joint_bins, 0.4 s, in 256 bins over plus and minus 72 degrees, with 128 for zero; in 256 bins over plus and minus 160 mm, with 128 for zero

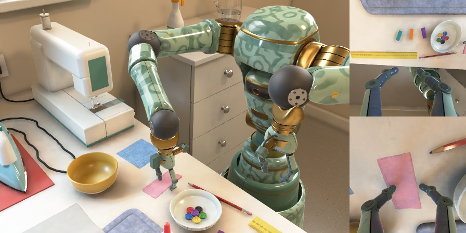R joints 105 17 -116 90 96 -66 -19, 434 -19 13, 0 -1 -100, 3 100 -1, 34, tips 0 -23 97, 0 22 97. L joints 142 58 -125 106 111 -87 131, 399 242 191, 0 0 -100, 0 -100 0, 26, tips 0 18 97, 0 -19 97. Torso joints 245. Camera 837 467 597, -57 -63 -53, -74 67 0

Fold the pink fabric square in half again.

128 127 128 127 128 128 128 105 128 128 128 128 128 128 128 128 128 128 128 128 128 81 128 128 128 128 128 128 128
